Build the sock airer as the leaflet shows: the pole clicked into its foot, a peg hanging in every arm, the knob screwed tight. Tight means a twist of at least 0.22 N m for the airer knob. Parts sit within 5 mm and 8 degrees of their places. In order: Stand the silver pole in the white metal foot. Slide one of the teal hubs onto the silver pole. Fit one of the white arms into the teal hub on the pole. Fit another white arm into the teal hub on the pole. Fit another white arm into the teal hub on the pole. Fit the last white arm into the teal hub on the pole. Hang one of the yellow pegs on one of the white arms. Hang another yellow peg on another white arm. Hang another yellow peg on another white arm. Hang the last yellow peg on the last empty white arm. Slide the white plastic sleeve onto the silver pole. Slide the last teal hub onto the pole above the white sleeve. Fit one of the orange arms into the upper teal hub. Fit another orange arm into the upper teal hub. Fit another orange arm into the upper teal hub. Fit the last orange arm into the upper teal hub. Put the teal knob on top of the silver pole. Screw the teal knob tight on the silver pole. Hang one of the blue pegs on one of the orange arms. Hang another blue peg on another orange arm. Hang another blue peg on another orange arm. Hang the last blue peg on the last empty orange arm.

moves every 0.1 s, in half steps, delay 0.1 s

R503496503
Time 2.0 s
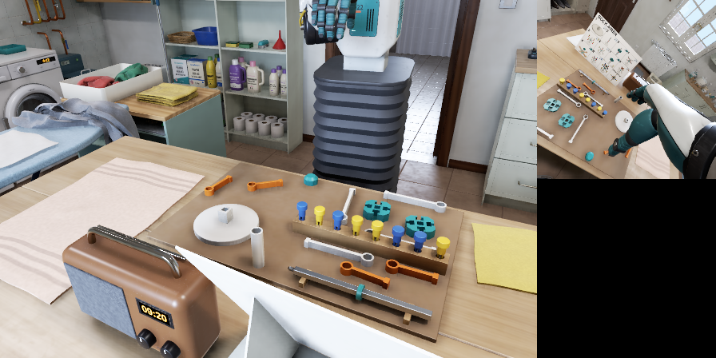C529 R535532461500600500461500408096t515488623i521606624m504606625r487607622l472604602e534541538

hold
Ri501500500r500489501l500498501
R502498501i502500500m501500500r500458494l502476507
Rm502500500r502437467l506446496
Rr503449447l507439468
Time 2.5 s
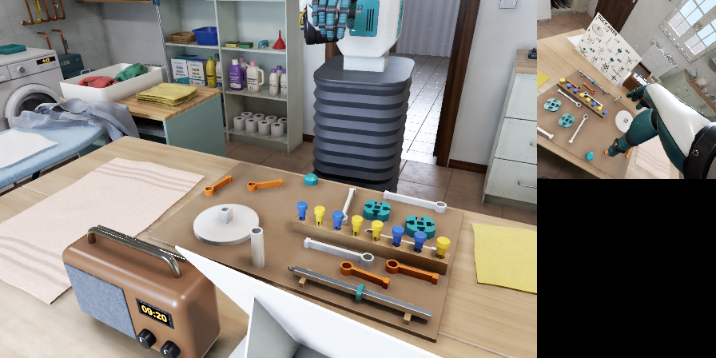C529 R535532461500600500461500408096t515488623i523605624m505606625r488563614l474577609e533541538

Ri501500500r502476456l505461455
Rr501496479l501489465
Rl500501483
Rr500500498
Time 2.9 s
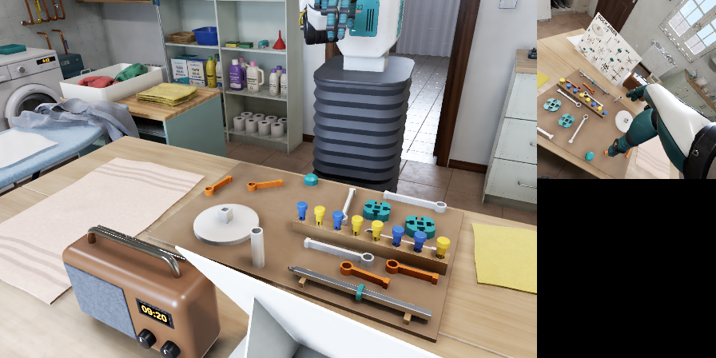C529 R535532461500600500461500408096t515488623i524605624m506606625r490539570l478539563e533541538

R503490503r500501496l501500497
R503476503e499480502
R503460503r500500498e501462502
R505444504r500500499e501446504
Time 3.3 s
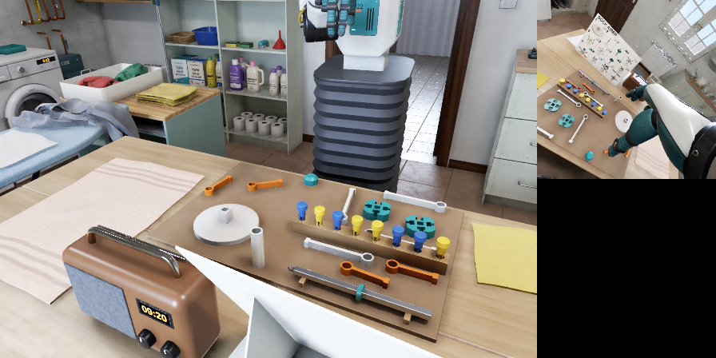C529 R535527462500600500461500408096t515488623i524605624m506606625r490540567l479539560e533537538

R505442504e499442504
R504450501e499448502
R502454499e501452502
R502458499e501456502
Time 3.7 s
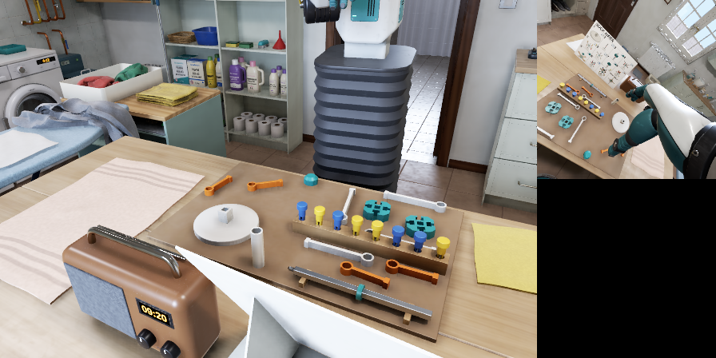C529 R535517462500600500461500408096t515488623i524605624m506606625r490540566l479539560e533526539

R502460501499500502500e501462502
R501472502e504476501
hold
hold
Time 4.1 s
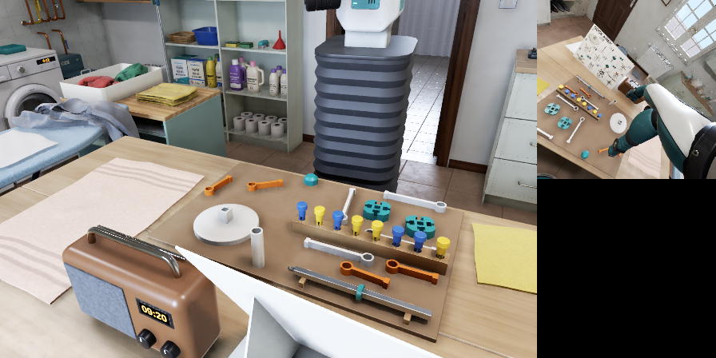C529 R535511462499600500461499408096t515488623i524605624m506606625r490540566l479539560e534520539

R504502501
hold
hold
hold
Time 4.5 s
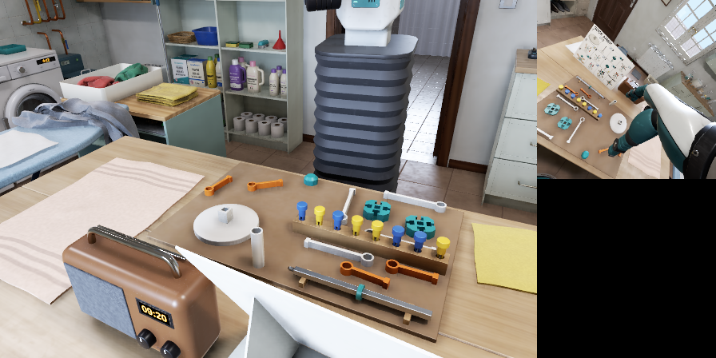C529 R535511461499600500461500408096t515488623i524605624m506606625r490540566l479539560e534520539

R503496503500502500500
R500498500498504499500
R497502497498506499500
R493508496497510497500
R490512493497514497500
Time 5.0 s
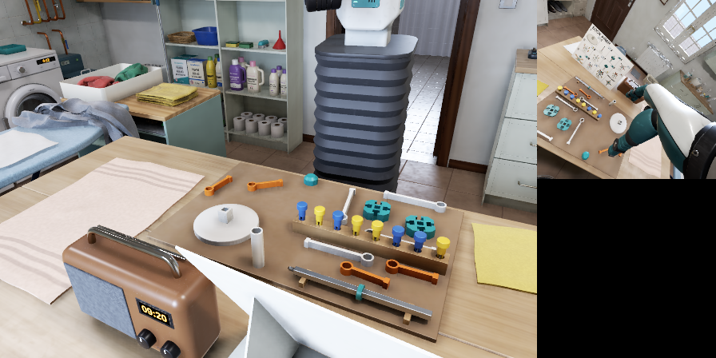C529 R534512461500600499458499409096t515488623i524605624m506606625r490540566l479539560e534521539

R484516491495518496500
R480518490493520496500
R476522489491524495500
R473526486491528495500
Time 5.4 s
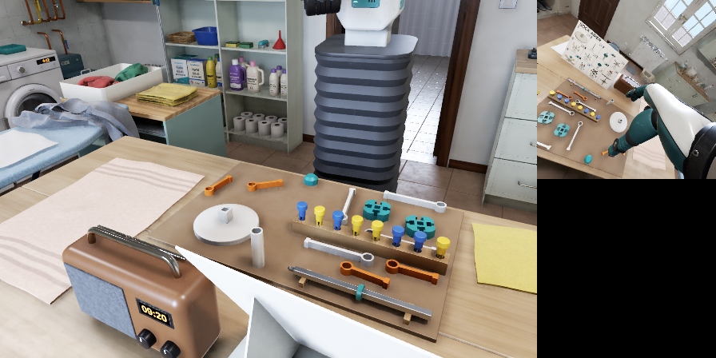C529 R530516459503600495447497416096t515488623i524605624m506606625r490540566l479539560e533525540

R469532484489532495500
R465536485487534494500
R458538485485538495500
R454540486483540495500
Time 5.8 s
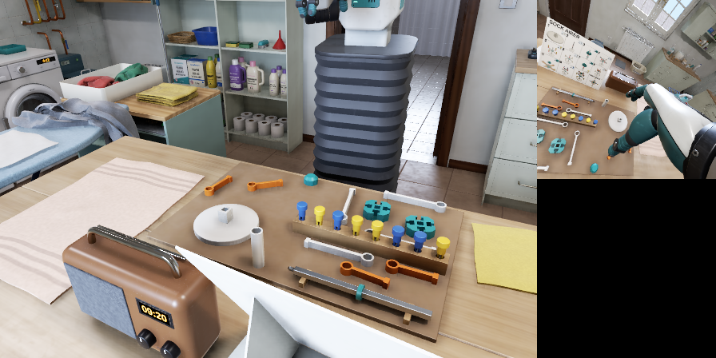C529 R523524455505599486428493430096t515488623i524605624m506606625r490540566l479539560e533531541

R451544489480542496500
R448546492478542497500
R445548494478544497500
R440550496475546499500
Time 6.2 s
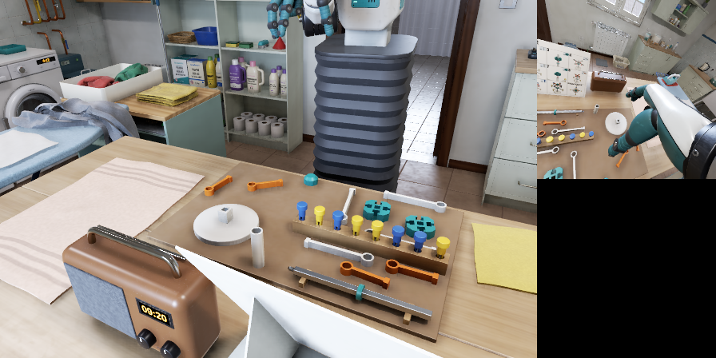C529 R512533452501596471411488456096t515488623i524605624m506606625r490540566l479539560e533540543

R437552500473546500500
R438552506470546501500
R436550512467546505500
R432548517464544508500
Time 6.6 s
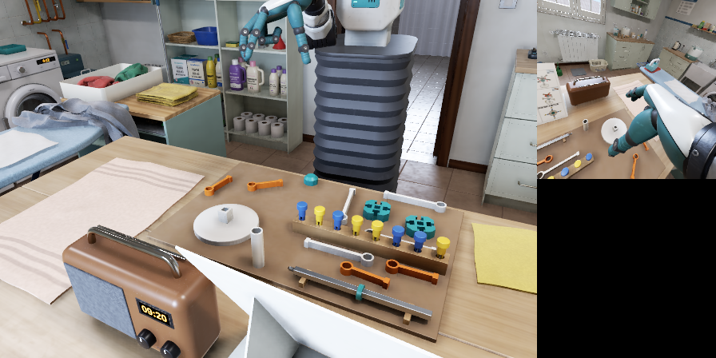C529 R498544451489588454402483490096t515488623i524605624m506606625r490540566l479539560e533550548

R430546523462544509500
R429542528460542515500
R432532531458536521500
R435524536456532526500
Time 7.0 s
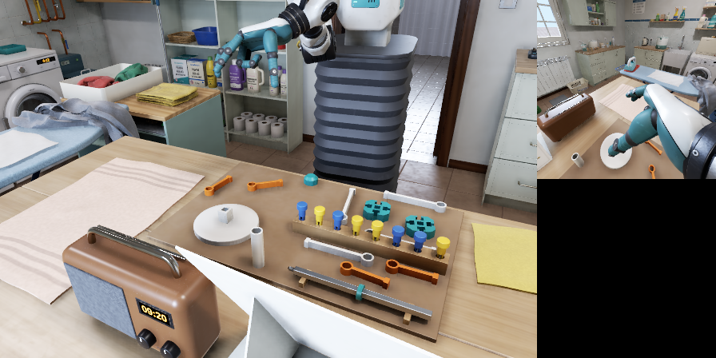C529 R482553456466571439406477525096t515488623i524605624m506606625r490540566l479539560e534561554

R436508539454526534500
R442490539457516543500
R454472534463506552500
R473458525472496556500
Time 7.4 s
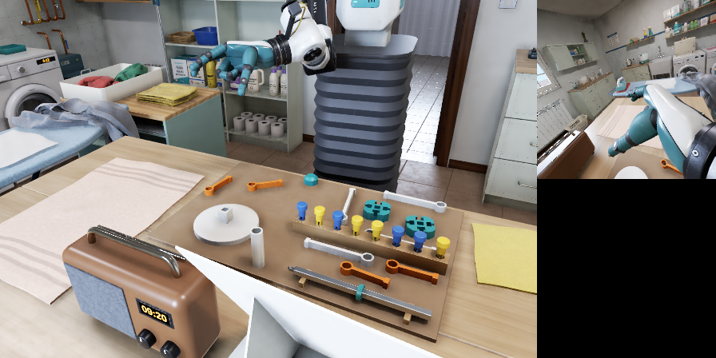C529 R468553463442538428419465547096t515488623i524605624m506606625r490540566l479539560e535571562

R492448514482488559500
R508444502491480562500
R523448494502476561500
R534456485511474560500
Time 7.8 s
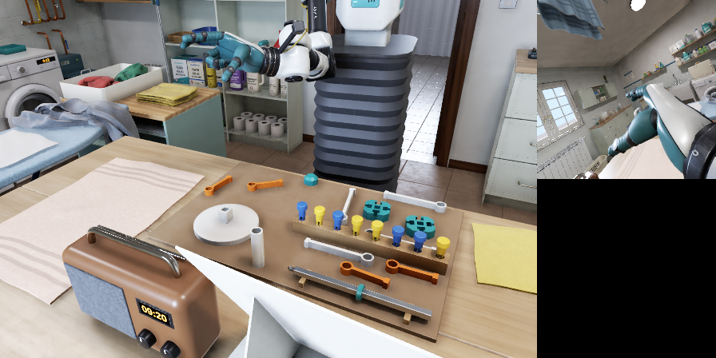C529 R466542464441506420434439544096t515488623i524605624m506606625r490540566l479539560e536576567

R544466480520474558500
R547482477527474554500
R549500475532474552500
R550516473538474547500
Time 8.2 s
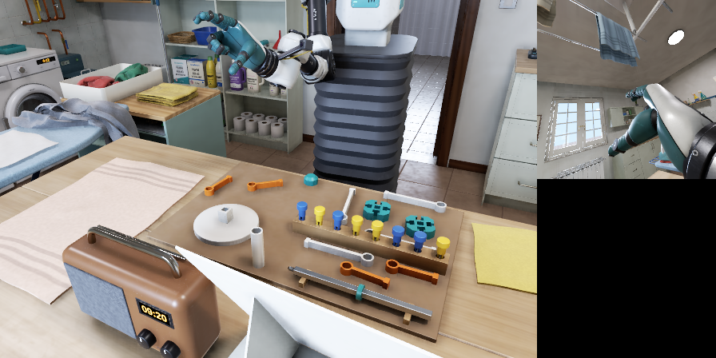C529 R475537460456499410458412521096t515488623i524605624m506606625r490540566l479539560e536578570

R548532473544474541500
R543546475550476536500
R536556479553478531500
R529562482554480523500
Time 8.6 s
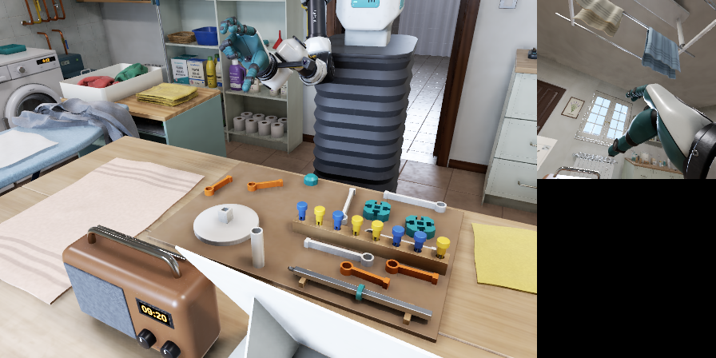C529 R484547454471520406484403484096t515488623i524605624m506606625r490540566l479539560e536579572

R523564486554484516500
R517564491553486510500
R512560493551490503500
R509554497549494496500
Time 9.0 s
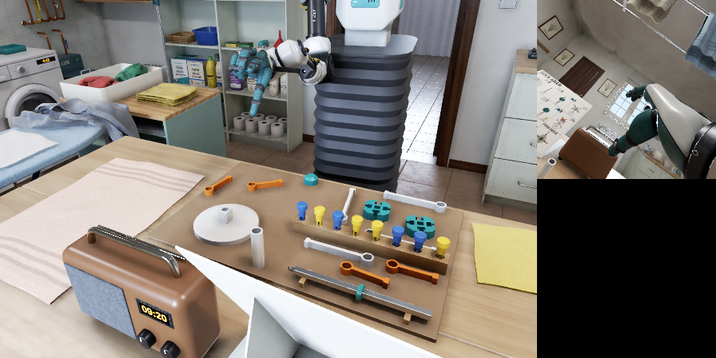C529 R488562451478551417497415448096t515488623i524605624m506606625r490540566l479539560e535578570

R509546499548496494500
R510538503545500491500
R508530507543502488500
R510524509542504486500
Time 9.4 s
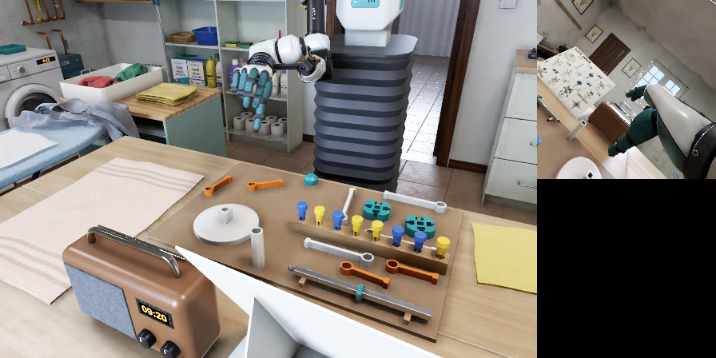C529 R489573452483576438494436423096t515488623i524605624m506606625r490540566l479539560e534574566

R507516511538506486500
R507512512536508486500
R506508514533510487500
R508500515531512488500
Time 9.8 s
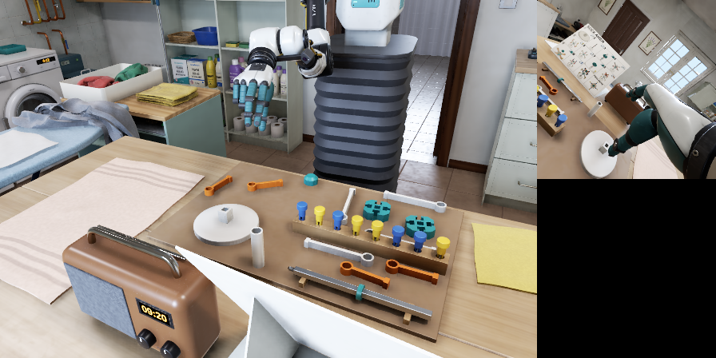C529 R490578455490592461484460410096t515488623i524605624m506606625r490540566l479539560e533569561

R507498517528512490500
R507496519526512491500
R505494518523512492500
R505492518521512492500
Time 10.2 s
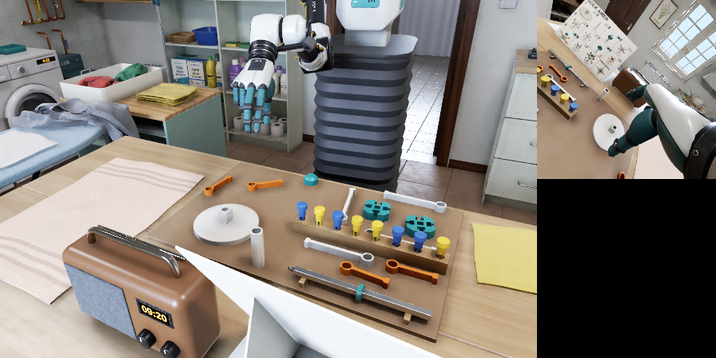C529 R492579459494598480474480406096t515488623i524605624m506606625r490540566l479539560e533564557

R505492516519510493500
R505492516516510495500
R504492514514508496500
R505490512511508497500
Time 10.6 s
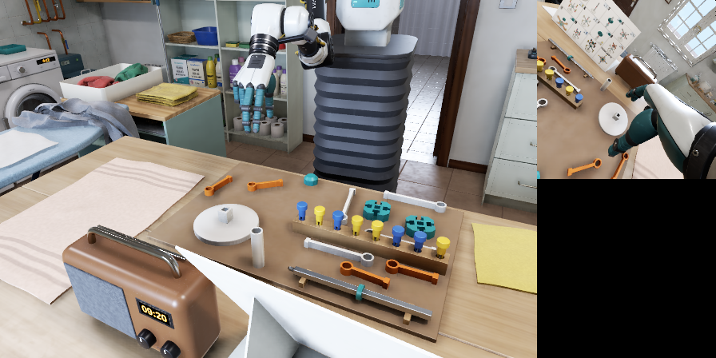C529 R492578463498600493466493406096t515488623i524605624m506606625r490540566l479539560e533561554

R503492511509506499500
R503494509509504499500
hold
R501494502502502501500
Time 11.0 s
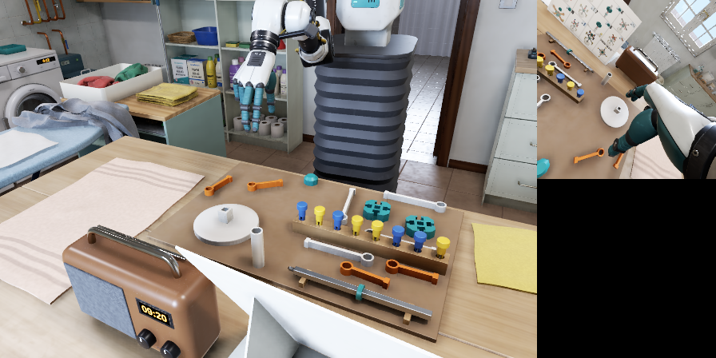C529 R492577464500600500462500407096t515488623i524605624m506606625r490540566l479539560e532559553

R503496503500502500500
R504496501
hold
hold
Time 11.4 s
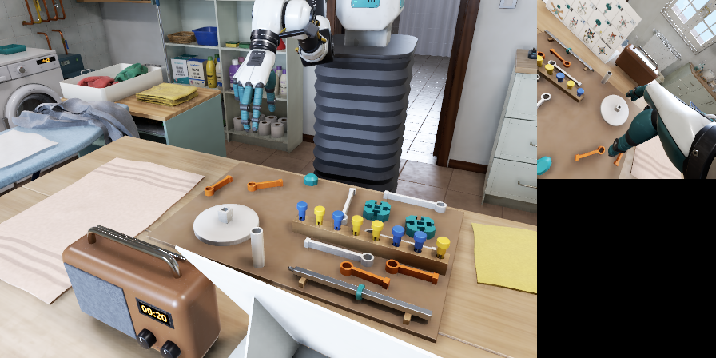C529 R492577464500600500461500408096t515488623i524605624m506606625r490540566l479539560e532559553

hold
hold
R503494503
R505492504
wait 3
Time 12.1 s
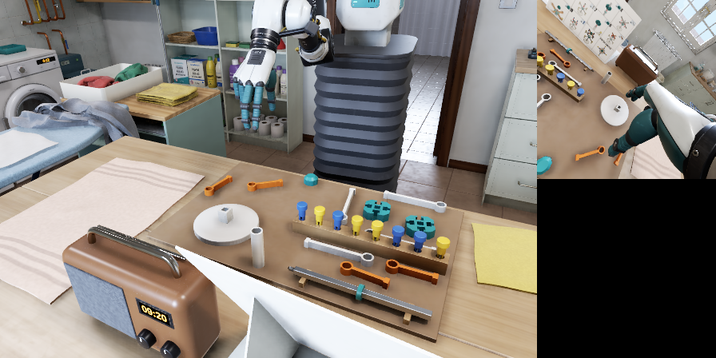C529 R493576465500600500461500408096t515488623i524605624m506606625r490540566l479539560e533559553

B501501500
B505506502
B511515505
B517525507
B524534510
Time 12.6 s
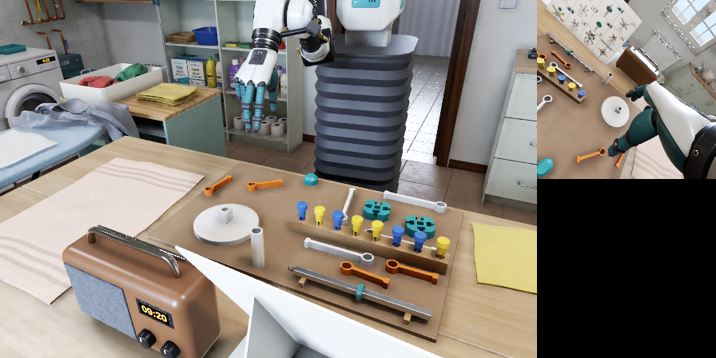C529 R496576461500600500462500407096t515488623i524605624m506606625r490540566l479539560e537559546

B529540512
B534547514
B537552516
B539555517
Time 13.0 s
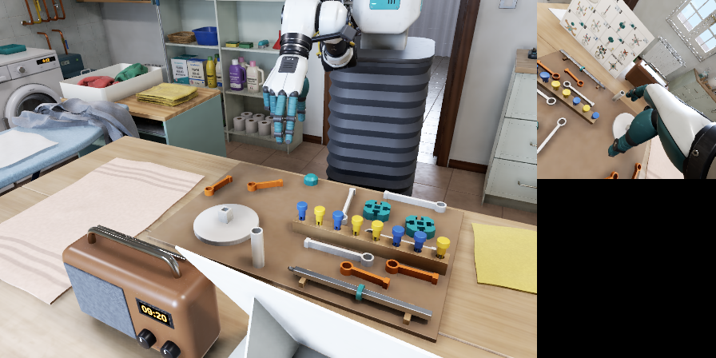C529 R514576438500600500466500406096t515488623i524605624m506606625r490540566l479539560e552559525

B540556517
B540557517
B540556517
B537553516
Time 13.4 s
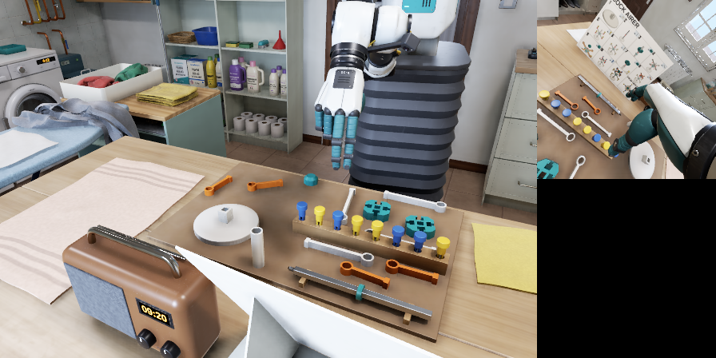C529 R537576411500600500470500404096t515488623i524605624m506606625r490540566l479539560e571559499

B533547514
B530541512
B525533510
B519526508
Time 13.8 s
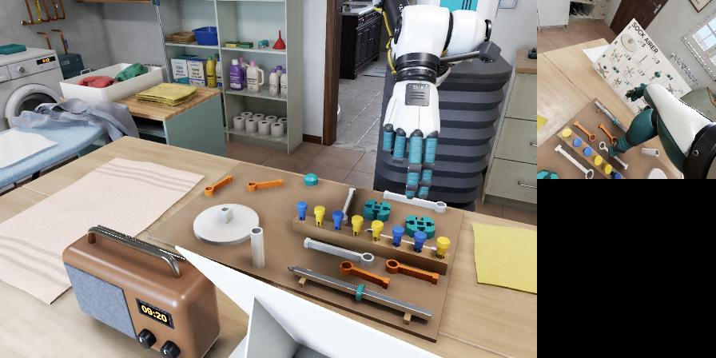C529 R558576389500600500474500403096t515488623i524605624m506606625r490540566l479539560e587559481

B512517505
hold
hold
hold
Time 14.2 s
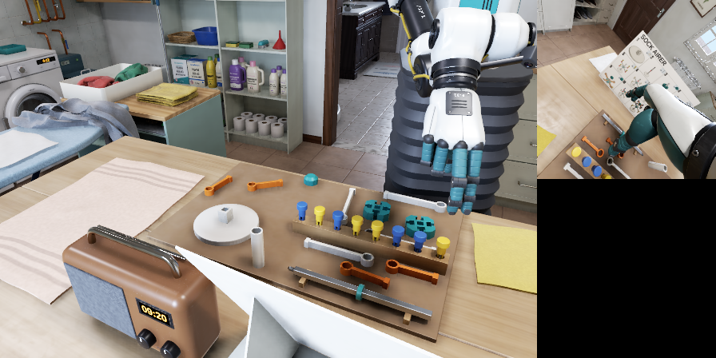C529 R565576383500600500475500403096t515488623i524605624m506606625r490540566l479539560e591559477

hold
hold
hold
hold
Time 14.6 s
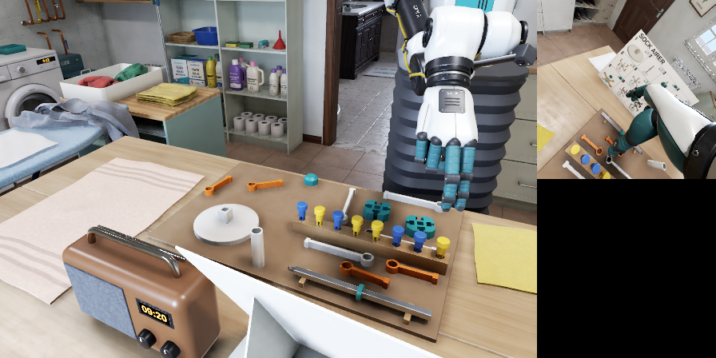C529 R563576384500600500475500403096t515488623i524605624m506606625r490540566l479539560e590559476

hold
hold
hold
hold
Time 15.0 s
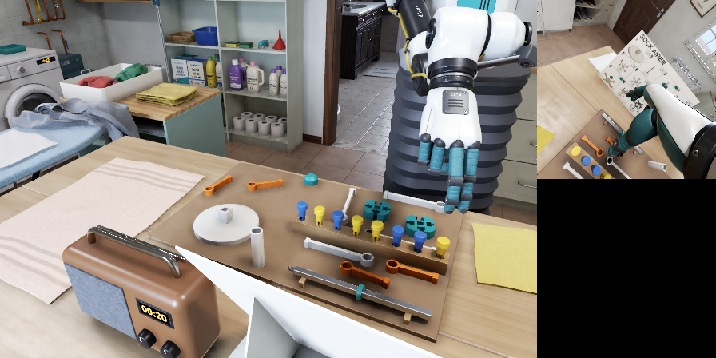C529 R564576383500600500475500403096t515488623i524605624m506606625r490540566l479539560e590559477

R489512503499502498500t500510501i500486501m500489500
R472532502495504494500t500512501i500485501m500488500
R448554505493508489500t500513501i500487500m500488500
R433568509491510483500t500512500i500489500m500488500
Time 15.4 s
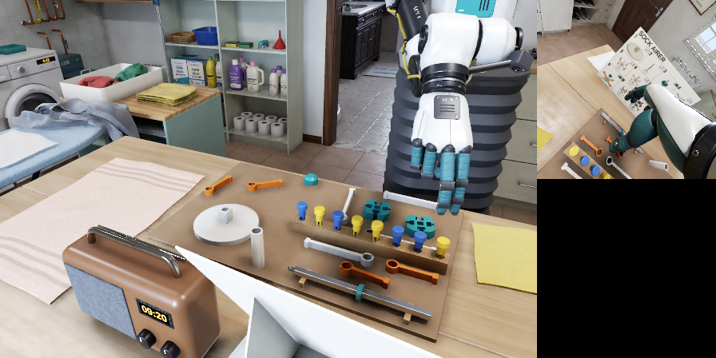C529 R560581384503600498473499404081t515498624i524592626m506596625r490540566l479539560e586562479

R421576512486514477500t500513500i500488500m500488500
R419582513483518474500t500512500i500488500m500488500
R419588513483518472500t500511500i500488500m500488500
R421592513483518472500t500510500i500495500m500488500
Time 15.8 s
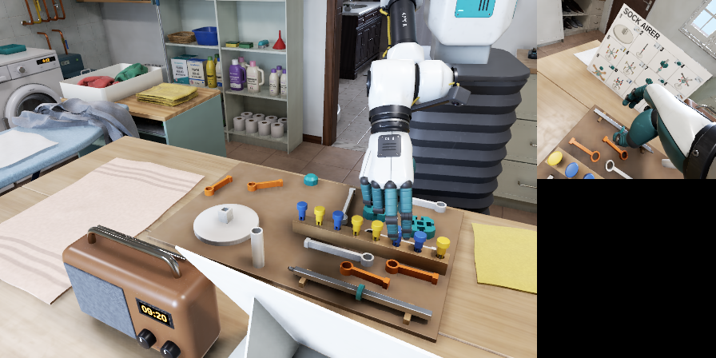C529 R544597385518598488463495407052t515512624i524578625m506582625r490540566l479539560e572570487

R424586515486516477500t500509500i500495500m500495500
R435570514488512484500t500502500i500497500m500495500
R451550510491508489500t500503500
R471532506
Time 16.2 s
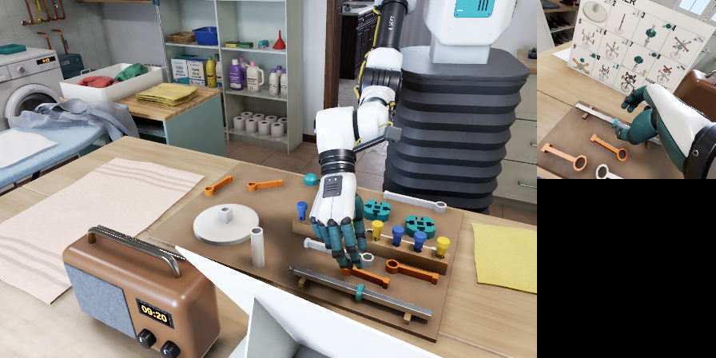C529 R529614387531592477453494412036t515521624i524571626m506572625r490540566l479539560e561572492

R489512503t500509498i500495499m500496498r500500498l500500498
R499502502500502500500t500502500i500498500m500498500r500500499l500500499
Ri500501500m501500500r500500501
Rt500497501r500500501l500500501
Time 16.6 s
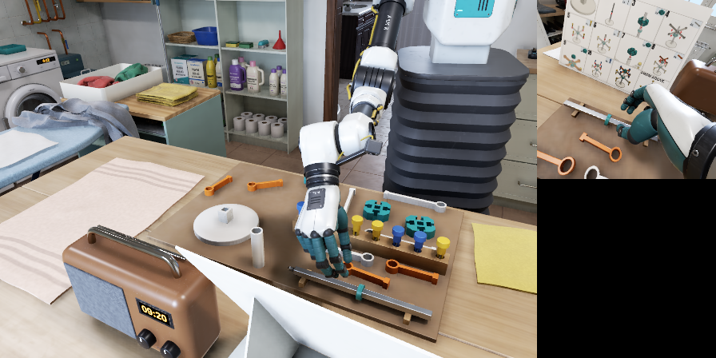C529 R526618388533591475452493413028t515525624i524568625m506569625r490540565l479539559e560571492

Rm500501500
hold
hold
hold
R504496501
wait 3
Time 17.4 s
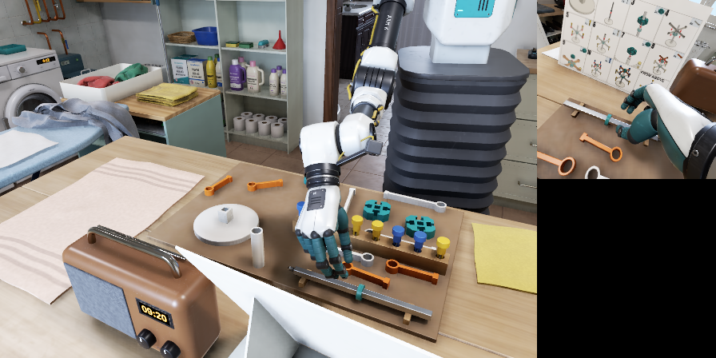C529 R526618388533591475452493413032t515524625i524571625m506570625r490540566l479539560e560571492

R505512497
R507526496
R509536497
R507536496
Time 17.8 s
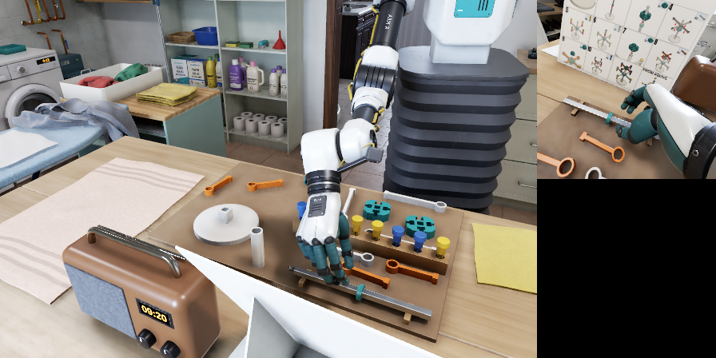C529 R527623387533591475452494413032t515523625i524571625m506570625r490540566l479539560e561570490

R507532498
R504522499
R502508501498500501500
hold
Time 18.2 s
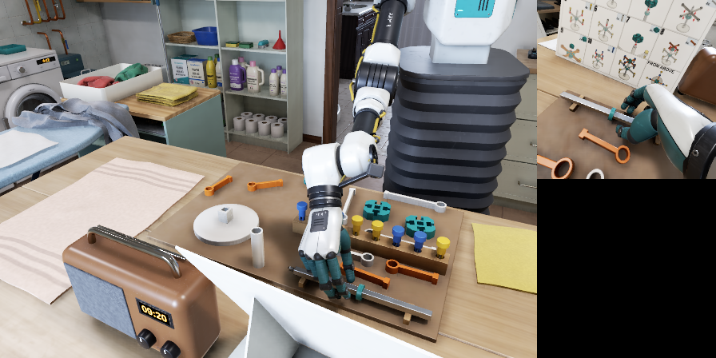C529 R528628386533591475452493413032t515523625i524571625m506570625r490540566l479539560e561568488

hold
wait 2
Rt500506500i500495500m500496500
hold
Ri500495500m500496500
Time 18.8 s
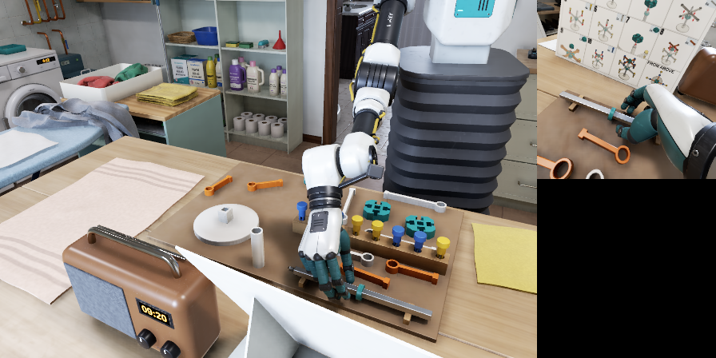C529 R528628386532591474452493413027t515526625i524568625m506568625r490540566l479539560e561568488

Rt500505500i500495500m500495500
Rt500504500i500495500
Rt500504500i500495500m500495500
Rt500505500i500495500m500495500
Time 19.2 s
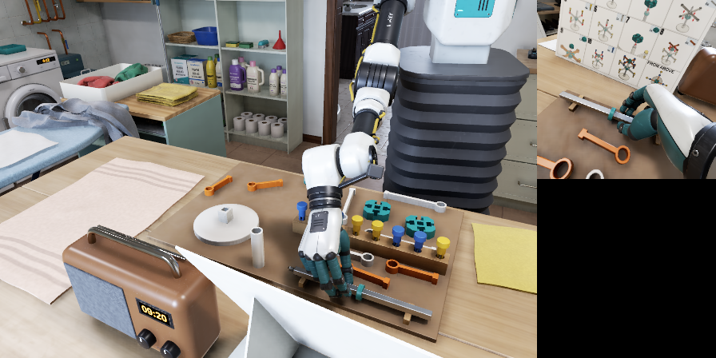C529 R528628386532591474452493413015t515532625i524562625m506563625r490540566l479539560e561568488

Rt500505500i500495500m500495500
Rt500501500i500495500m500495500
Rt500502500i500498500m501500500
Rt500509497i499496498m500497498r500500499l500500499
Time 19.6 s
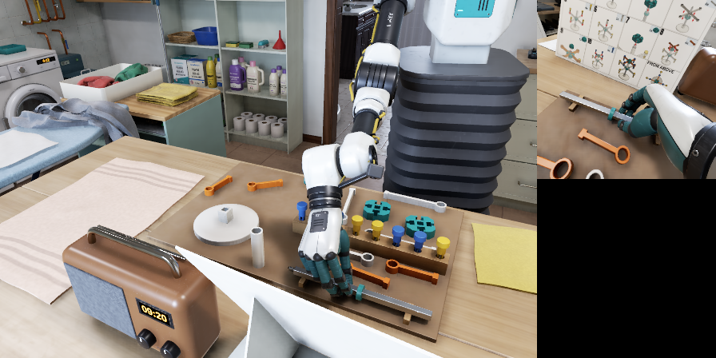C529 R528628386532591474452492413010t515533625i524558626m506558626r490540566l479539560e561568488

Rt501517494i498493497m500495497r500500497l501500497
Rt502521492i498491496m499492496
Rt502519493r500500497
Ri498490496r500500497l501500498
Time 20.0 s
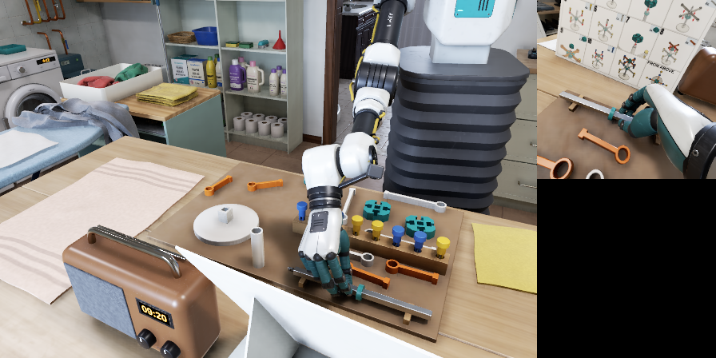C529 R528628386532591474452493413007t515536624i524558625m506558625r490540563l479539557e561568488

Rl501500498
Rm500492496r500500497l500500498
Rr500500497l500500498
hold
R501492502r500501497l500501498
R501474502
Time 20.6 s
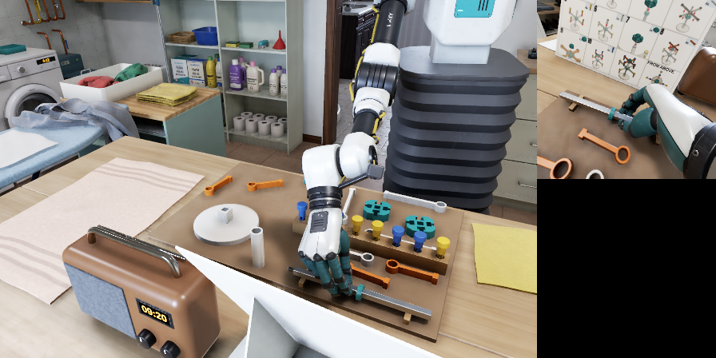C529 R528628386532591474452493413007t515536624i523558625m507558625r490540559l479539553e561568488

R501452502502500501500
R493434508504500507500r499501499l500501499
R481426521508498515500
R462418543516498530500
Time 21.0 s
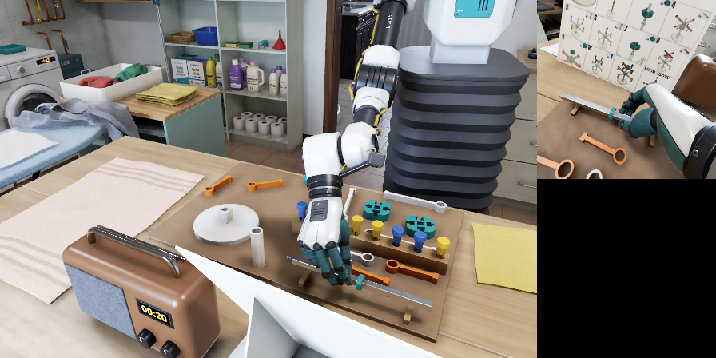C529 R526619387529593476452493413007t515536624i523558625m507558625r490541557l478541552e561571491

R445410558523500542500r500502499l500501499
R435412570529500555500
R430418573533498562500
R430426571536498565500
